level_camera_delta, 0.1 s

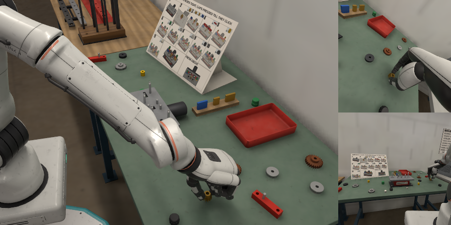R 105 713 531, 0 100 0, 92 0 39, 3, tips 22 48 176, 23 83 178, 9 62 96, -14 59 85, -30 57 78. Base. Camera 755, 0 64 77, 100 0 0

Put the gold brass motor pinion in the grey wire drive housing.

R498469504500500500497t501507498i501492498m500500499r500501498l500501498 B500500500
